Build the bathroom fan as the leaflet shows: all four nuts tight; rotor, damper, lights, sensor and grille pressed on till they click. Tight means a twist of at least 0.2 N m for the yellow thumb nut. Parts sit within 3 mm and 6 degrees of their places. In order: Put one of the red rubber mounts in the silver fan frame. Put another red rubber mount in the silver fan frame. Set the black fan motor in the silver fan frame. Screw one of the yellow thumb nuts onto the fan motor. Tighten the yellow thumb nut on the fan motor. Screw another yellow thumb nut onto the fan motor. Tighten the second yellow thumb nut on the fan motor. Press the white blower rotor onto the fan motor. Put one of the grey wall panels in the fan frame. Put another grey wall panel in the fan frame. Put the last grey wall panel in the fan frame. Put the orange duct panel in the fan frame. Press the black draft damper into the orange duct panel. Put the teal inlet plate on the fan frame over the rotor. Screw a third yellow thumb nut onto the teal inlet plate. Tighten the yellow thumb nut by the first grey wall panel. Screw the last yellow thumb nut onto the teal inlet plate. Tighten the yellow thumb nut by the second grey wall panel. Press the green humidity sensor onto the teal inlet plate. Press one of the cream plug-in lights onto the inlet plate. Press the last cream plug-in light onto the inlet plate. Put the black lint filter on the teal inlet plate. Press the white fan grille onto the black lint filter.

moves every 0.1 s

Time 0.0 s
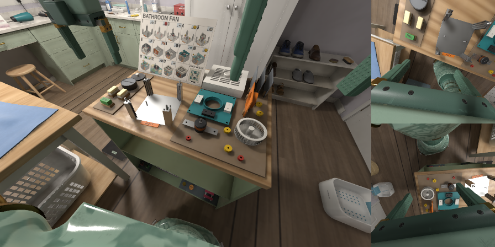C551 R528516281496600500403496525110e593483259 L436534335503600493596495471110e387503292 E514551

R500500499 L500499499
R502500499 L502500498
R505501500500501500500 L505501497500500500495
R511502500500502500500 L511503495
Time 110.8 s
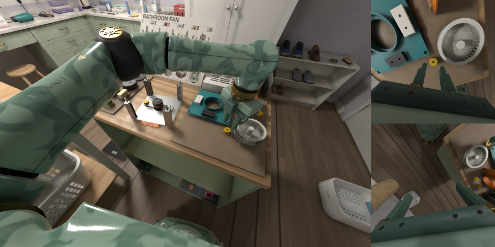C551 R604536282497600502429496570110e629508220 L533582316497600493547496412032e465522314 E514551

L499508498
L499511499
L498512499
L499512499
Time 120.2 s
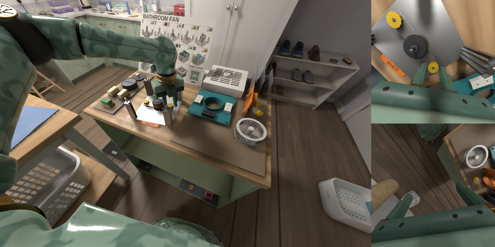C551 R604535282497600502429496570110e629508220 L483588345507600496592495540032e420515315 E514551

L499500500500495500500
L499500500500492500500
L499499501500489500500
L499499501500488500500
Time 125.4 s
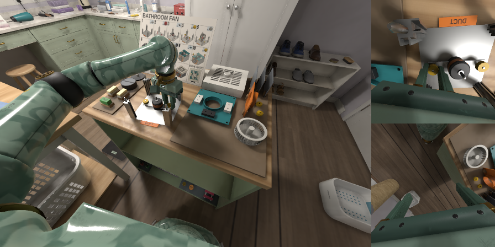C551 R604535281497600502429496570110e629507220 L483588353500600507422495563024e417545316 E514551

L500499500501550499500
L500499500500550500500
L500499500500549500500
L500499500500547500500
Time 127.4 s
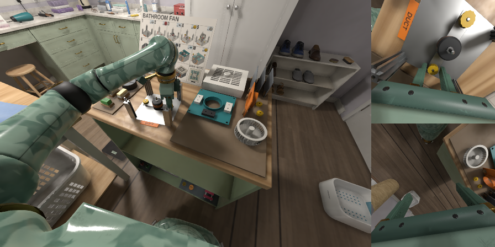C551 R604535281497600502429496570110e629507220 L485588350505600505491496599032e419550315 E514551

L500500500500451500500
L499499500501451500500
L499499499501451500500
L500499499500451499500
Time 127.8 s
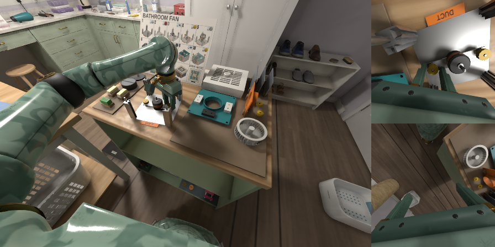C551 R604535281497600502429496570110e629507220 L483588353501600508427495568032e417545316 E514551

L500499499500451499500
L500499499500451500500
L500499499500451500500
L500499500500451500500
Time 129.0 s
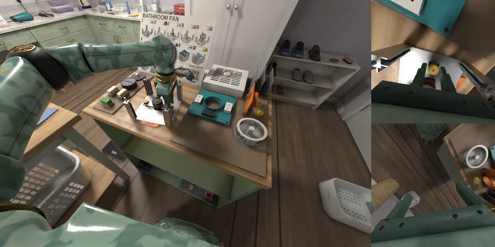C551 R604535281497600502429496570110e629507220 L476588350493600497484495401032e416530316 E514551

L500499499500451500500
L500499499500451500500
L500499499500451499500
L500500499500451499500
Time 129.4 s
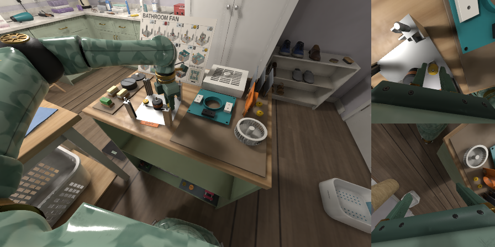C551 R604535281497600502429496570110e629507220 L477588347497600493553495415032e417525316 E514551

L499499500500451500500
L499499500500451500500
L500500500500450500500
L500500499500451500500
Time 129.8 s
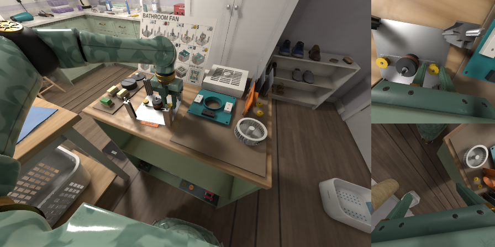C551 R604535282497600502429496570110e629507220 L479588345502600493593496463032e418520316 E514551

L500499500500451500500
L500499499500451500500
L499499500500451500500
L499499499500453500500
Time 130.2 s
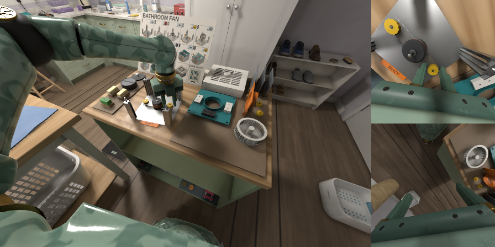C551 R604535281497600502429496570110e629507220 L482588346506600496594496533032e419515315 E514551

L500499499500462500500
L500499499500472499500
L500499500500484499500
hold
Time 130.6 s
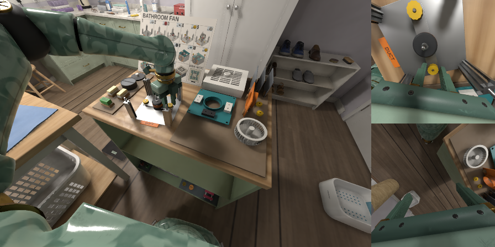C551 R604535281497600502429496570110e629507220 L484588347508600499571495570032e420512315 E514551

hold
hold
L499500499500501501497
hold
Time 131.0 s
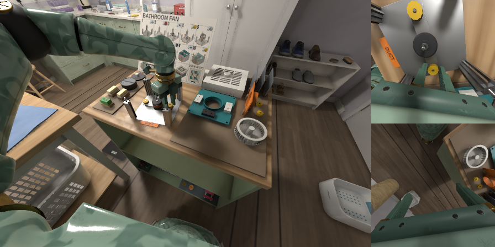C551 R604535281497600502429496570110e629507220 L484588346508600499571496570029e421512315 E514551

L500500500500500500497
hold
L500500500500500500497
hold
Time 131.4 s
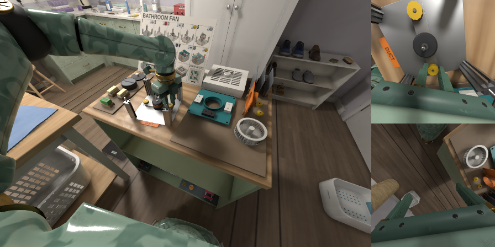C551 R604535282497600502429496570110e629507220 L484588347507600499571496570025e421512315 E514551

L500500500500500500497
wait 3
L500500500500510500500
L500500500500522500500e498503500
L500500500500534500500
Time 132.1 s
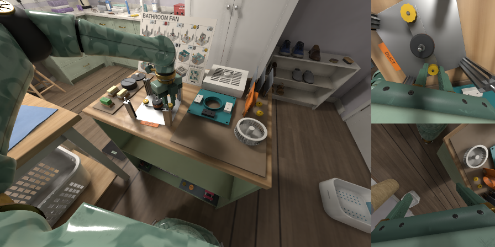C551 R604535282497600502429496570110e629507220 L483588346507600497581496558025e420513315 E514551

L500500500500543500500
L500500499500548500500
L500499499500550499500
L500499499500549499500
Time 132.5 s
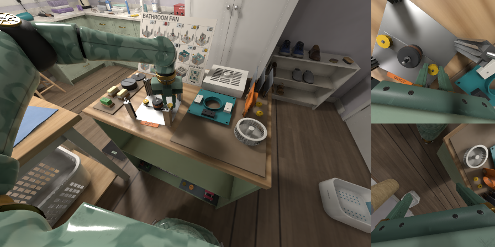C551 R604535282497600502429496570110e629507220 L480589345504600493600495496025e418518316 E514551

L500499500500549500500
L500500500500549500497
L500500500500549500500
L499500500500550500500
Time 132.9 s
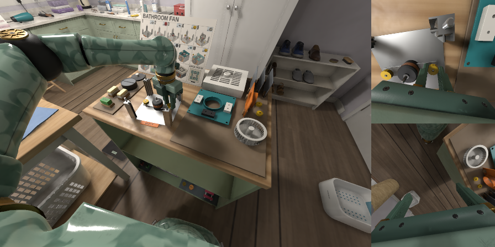C551 R604535282497600502429496570110e629507220 L478589346500600492578495438024e417524316 E514551

L499500500500550500500
L499500500501549500500
L499500500500548500500
L499500500500549500500e499508500
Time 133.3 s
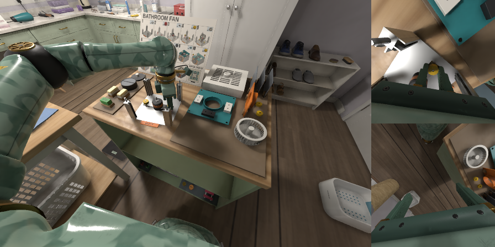C551 R604535282497600502429496570110e629507220 L476589349495600494517495402024e416530317 E514551

L499500500500549500500
L499500500501549500500
L499500500501549500500
L499500500500549500500
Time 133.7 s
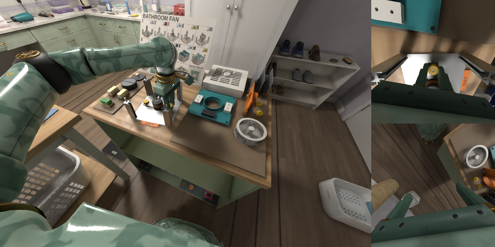C551 R604535282497600502429496570110e629507220 L477589352492600500441495420024e416534317 E514551

L499500500500549500500
L499500500500549500500
L499500500500549500500
L500500500501549500500
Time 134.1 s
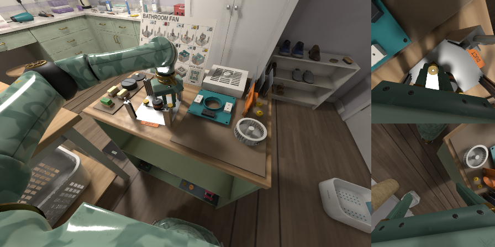C551 R604535282497600502429496570110e629507220 L479589354494600504402495479024e416539316 E514551

L500500500501549500500
L500500500500549500500
L500500500500549500500
L500500500500549500500
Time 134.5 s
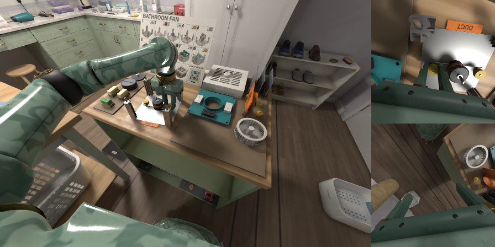C551 R604535282497600502429496570110e629507220 L482589353499600507413495548024e417543316 E514551

L500500500500549500500
L500500500500549500500
L500500500500549499500
L500500500500549499500
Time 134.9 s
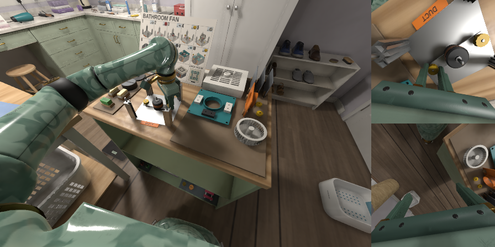C551 R604535282497600502429496570110e629507220 L484589351504600506466495594024e418548315 E514551

L501500500500548500500
L501500500500539500500
L501500500500528500500
L501500500500515500500
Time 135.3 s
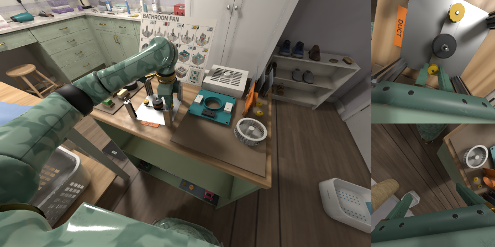C551 R604535282497600502429496570110e629507220 L485589349507600503522496597024e420552315 E514551

hold
L501500500500501499500
hold
hold
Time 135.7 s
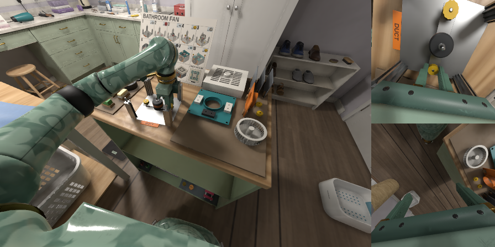C551 R604535282497600502429496570110e629507220 L485589349507600503528496596024e420553315 E514551

L501500500500499500508
hold
L500500499500497500500
L499499499500489500500
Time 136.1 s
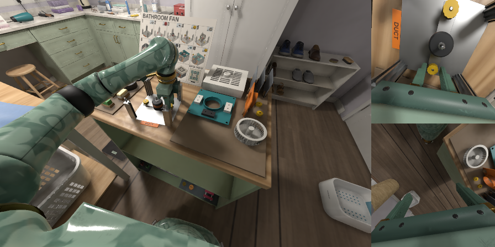C551 R604535282497600502429496570110e629507220 L485589349507600503526496596032e420553315 E514551

L500499499500479500500
L500499500500467500500
L500499500501456500500
L499499499501452500500
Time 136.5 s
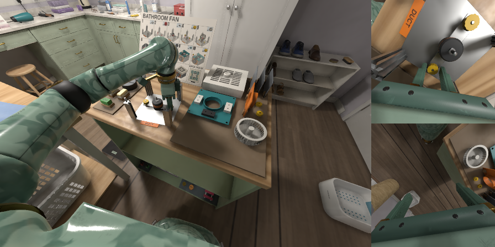C551 R604535282497600502429496570110e629507220 L485589351505600506481495598032e419549315 E514551

L499499499500451499500
L500499499500451499500
L500499499500451500500
L500499499500451500500
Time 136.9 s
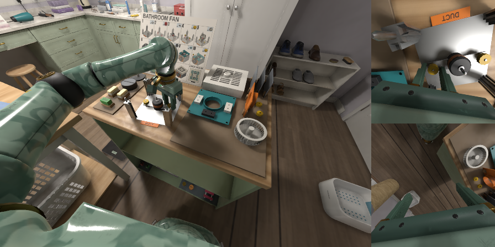C551 R604535282497600502429496570110e629507220 L483589353500600508421495561032e417544316 E514551

L500499500500451500500
L500500500500451500500
L500500500500451500500
L500499499500451500500
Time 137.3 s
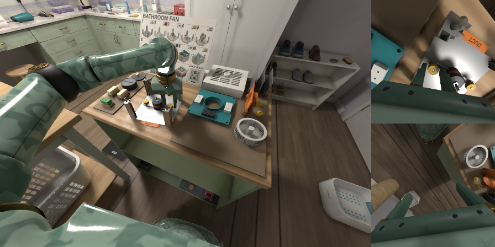C551 R604535282497600502429496570110e629507220 L480589354495600506400495494032e417539316 E514551

L500499499500451500500
L500499500500451500500
L499499500500451500500
L499499500500451500500
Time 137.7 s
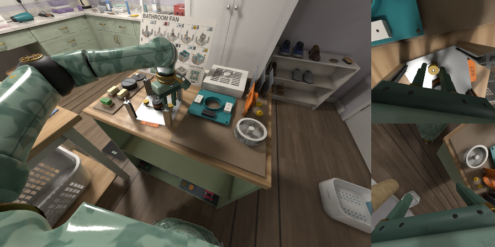C551 R604535282497600502429496570110e629507220 L477589353492600501429495430032e416534317 E514551

L500499499500451500500
L500499499500451500500
L500499499500451500500
L500499500500451500500
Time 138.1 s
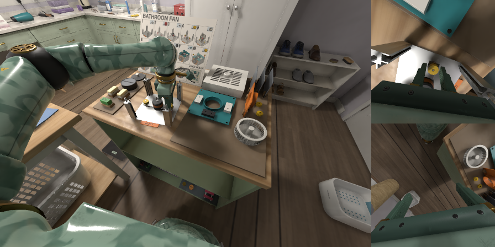C551 R604535282497600502429496570110e629507220 L476589350493600496493495400032e416529317 E514551

L500499500500451500500
L500500499500451500500
L500499499500451500500
L500499499500451500500
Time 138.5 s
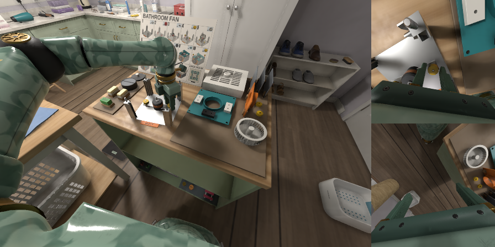C551 R604535282497600502429496570110e629507220 L477589347498600492560495420032e417524316 E514551

L500499500500451500500
L500500500500451500500
L500499500500452500500
L500499499500451500500
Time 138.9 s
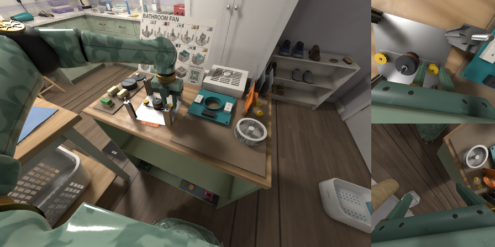C551 R604535282497600502429496570110e629507220 L480589345503600493598496480032e419520316 E514551

L500499499501451500500
L500499499501451500500
L500499499500453500500
L499499500500461499500
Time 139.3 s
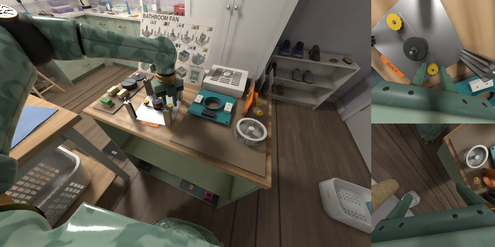C551 R604535282497600502429496570110e629507220 L483589346507600497588496548032e420514315 E514551

L499499500500471499500
L499500500500484500500
hold
hold
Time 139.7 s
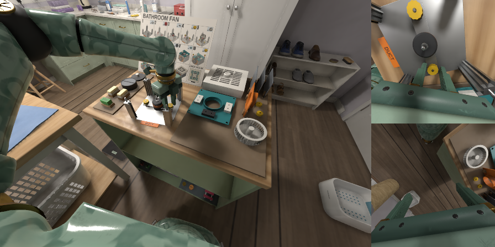C551 R604535282497600502429496570110e629507220 L484589347508600499571495570032e421513315 E514551

hold
L500499499500501500497
L500500499
L500500499500500500497
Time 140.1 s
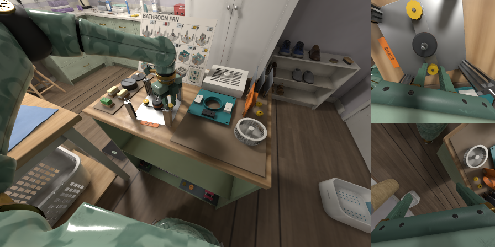C551 R604535282497600502429496570110e629507220 L484589347508600499571495570027e421513315 E514551

hold
L500500500500500500497
hold
L500500500500500500497
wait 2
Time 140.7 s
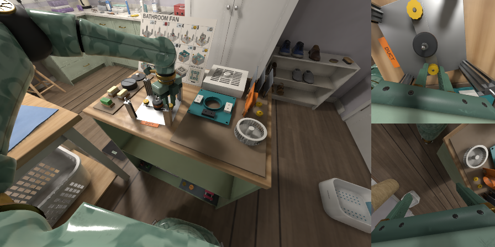C551 R604535282497600502429496570110e629507220 L484589347507600499571496570025e421513315 E514551

hold
L500500500500510500500
L500500500500522500500
L500500500500534500500
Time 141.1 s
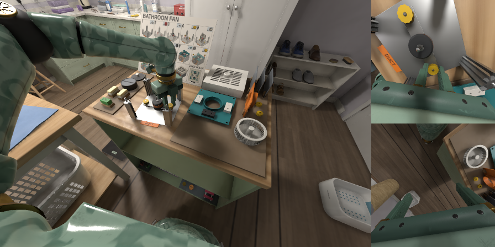C551 R604535282497600502429496570110e629507220 L483589346507600497584496554025e420514315 E514551

L499500500500544500500
L499500500500548500500e495510501
L499500500500549500500
L499500499500549500497
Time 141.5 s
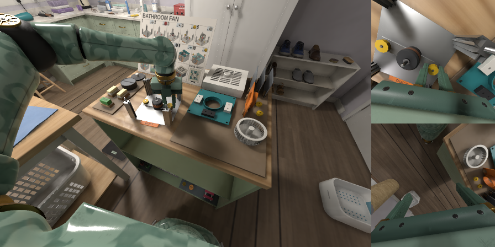C551 R604535282497600502429496570110e629507220 L480588345504600494600496496024e418518316 E514551

L499500499500549500500
L499500499500549500500
L499500499500549500500
L499500499500549500500
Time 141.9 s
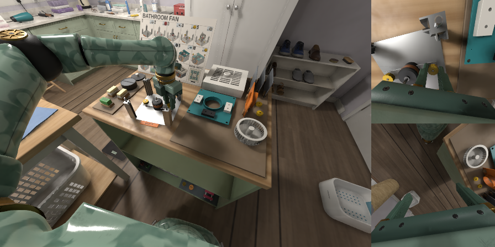C551 R604535282497600502429496570110e629507220 L477589346498600493566496425024e417524316 E514551

L499500499500549500500
L499500499500549500500
L499500499500550500500
L499500500500549500500
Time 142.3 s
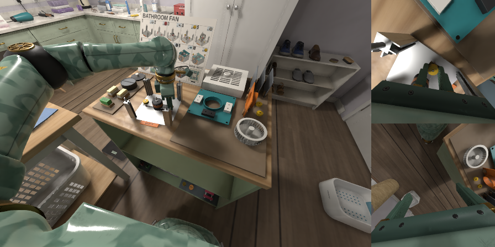C551 R604535282497600502429496570110e629507220 L476589349494600495499495400024e416529316 E514551

L499500500500549500500
L499500500500549500500
L499500500500549500500
L499500500501549500500
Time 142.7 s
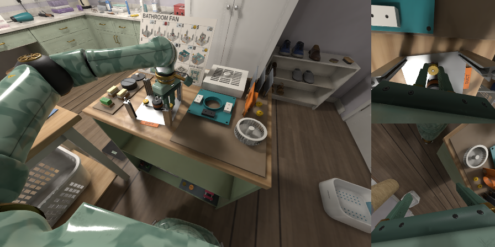C551 R604535282497600502429496570110e629507220 L477589352493600500434495425024e416534316 E514551

L499500500501549500500
L499500500500549500500
L499500500500549500500
L499500500501549500500
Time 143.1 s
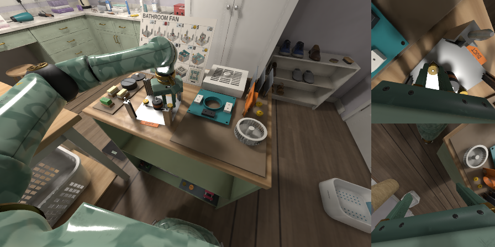C551 R604535282497600502429496570110e629507220 L480589354495600505401496487024e416539316 E514551

L499500500501549500500
L499500501501549500500
L499500500500549500500
L499500500500549500500
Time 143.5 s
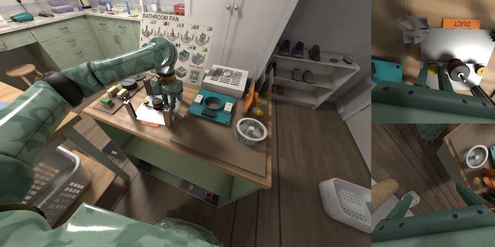C551 R604535282497600502429496570110e629507220 L482589353499600507412496548024e417544316 E514551

L500500500500549500500
L500500500501549500500
L500500500501549500500
L500500500500549500500
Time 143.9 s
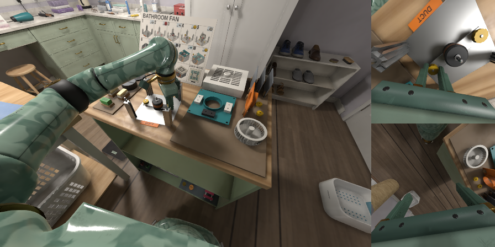C551 R604535282497600502429496570110e629507220 L485589351505600506475495597024e418549315 E514551

L500500500500548500500
L500500500500539500500
L500500500500528500500
L500500500500515500500
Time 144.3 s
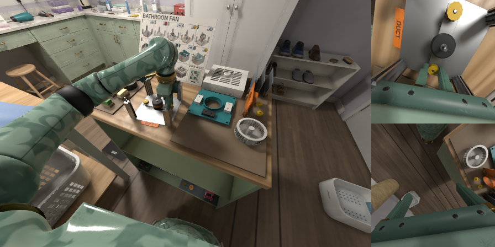C551 R604535282497600502429496570110e629507220 L485589349507600503525496597024e420553315 E514551

hold
L500500500500501500500
hold
hold
L500500500500500500508
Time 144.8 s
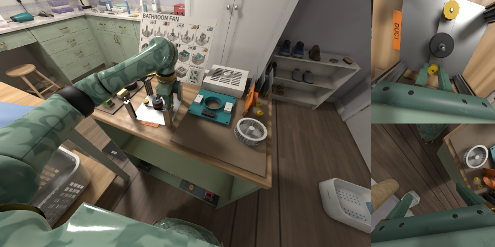C551 R604535282497600502429496570110e629507220 L485589349507600503527496596024e420553315 E514551

hold
hold
hold
L500499499500498500500
